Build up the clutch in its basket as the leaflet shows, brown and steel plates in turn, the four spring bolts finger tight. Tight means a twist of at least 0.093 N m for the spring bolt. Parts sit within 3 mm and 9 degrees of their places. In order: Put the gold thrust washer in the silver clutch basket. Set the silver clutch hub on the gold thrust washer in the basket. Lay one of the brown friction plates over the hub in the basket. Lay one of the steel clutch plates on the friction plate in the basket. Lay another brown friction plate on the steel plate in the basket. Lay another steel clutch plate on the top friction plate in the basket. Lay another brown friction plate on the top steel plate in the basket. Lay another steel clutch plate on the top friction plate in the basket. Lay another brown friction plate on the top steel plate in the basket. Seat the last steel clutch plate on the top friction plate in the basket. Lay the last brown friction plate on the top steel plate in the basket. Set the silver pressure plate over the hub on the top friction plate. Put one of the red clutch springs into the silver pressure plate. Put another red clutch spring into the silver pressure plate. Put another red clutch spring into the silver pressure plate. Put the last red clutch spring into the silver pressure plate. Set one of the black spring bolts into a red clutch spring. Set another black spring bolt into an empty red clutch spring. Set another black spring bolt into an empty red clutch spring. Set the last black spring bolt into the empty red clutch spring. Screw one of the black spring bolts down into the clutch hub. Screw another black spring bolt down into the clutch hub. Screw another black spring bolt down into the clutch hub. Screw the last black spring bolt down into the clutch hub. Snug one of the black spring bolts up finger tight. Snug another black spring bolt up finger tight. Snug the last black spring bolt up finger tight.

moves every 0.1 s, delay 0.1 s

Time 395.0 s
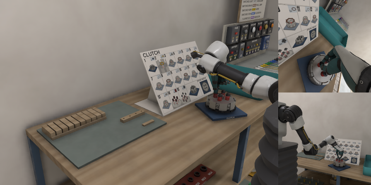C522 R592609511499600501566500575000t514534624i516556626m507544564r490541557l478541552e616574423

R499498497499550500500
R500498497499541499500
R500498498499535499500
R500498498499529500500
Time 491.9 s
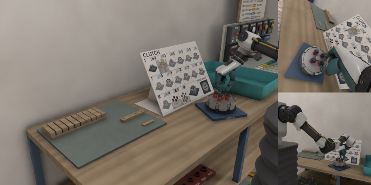C522 R601609513501600500401501486010t515529625i515565625m506543574r490540566l479539559e651561445

R500497498
hold
hold
hold
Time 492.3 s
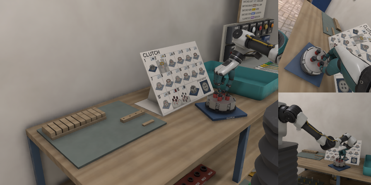C522 R601609513500600499404500470010t515529625i515565625m506543574r490540566l479539559e645558448

hold
hold
hold
hold
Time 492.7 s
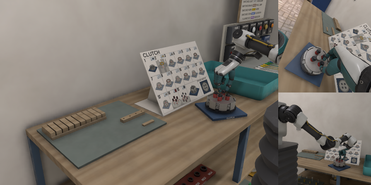C522 R601609513501600499404500471010t515529625i515565625m506543574r490540566l479539559e645558448

R500498499
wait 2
R499498498
hold
R500498498501501500500t500506500i500496500
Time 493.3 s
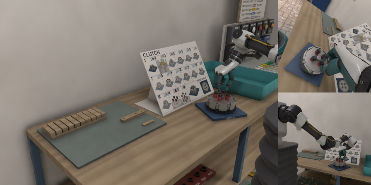C522 R601609513501600499404500471010t515529625i515565625m506543574r490540566l479539559e645558448

R500498498501506500500
R501498497500510500500t500506500i500495500
R500498497500508501500t500500499i500495500
R500498498500506501500i501495500
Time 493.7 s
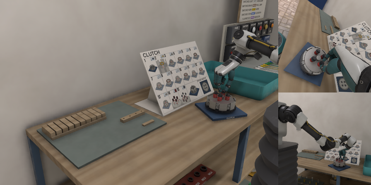C522 R601609513501600500403501478004t514533625i516561625m506543574r490540566l479539559e648559446

R500498499500513500500i501495500
R500498499500524499500i501495500
R501498498500536500500t501505499i501495498
R501499498501543500500t501511497i501491496m500500497r500500498l500500498
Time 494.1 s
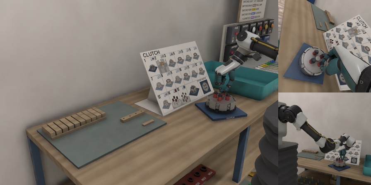C522 R600609513501600499400501497003t515532624i516557626m506543574r490540566l479539559e653562443

R501499499501548500500t502515495i502487494r500500497l501500497
R500499499500548500500t502513496m500500497r500500497
R500498499500550500500m500500497r500500497l501501497
R500498499501554500500m500500497r500500497
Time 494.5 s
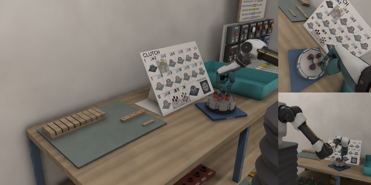C522 R601609513500600499417501556000t514534623i516556625m506544571r490540563l479539557e661570433

R500498498501556499500t503512497m500500497r500500497l500500498
R500498498501557499500m500500497r500500497l500500498
R500499498500557499500
R500499498500557499500m500500497r500501498l500501498
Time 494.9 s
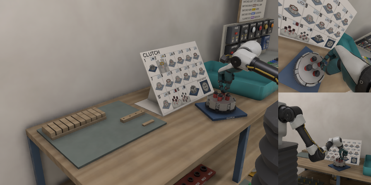C522 R601609513499600500478500598001t514535624i517556625m506544567r490540560l479540554e648578423

R500499498500557499500
R500499498500557499500
R500498497499557499500m500501498r499501498l500501499
R499498497499557499500
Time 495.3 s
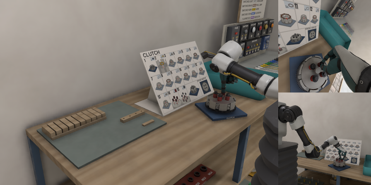C522 R601609514499600501554500584001t514534624i517556625m506544564r490541558l479541552e628577423

R499498497499555499500
R499498497499553499500t503512496r500502499
R499498497499547499500
R499498497499529499500
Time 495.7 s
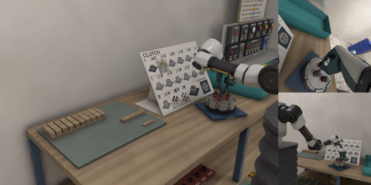C522 R601609513499600501597501524001t514535624i517556625m506545563r490542556l478542551e612564434

hold
R500498497
hold
Ri502488495
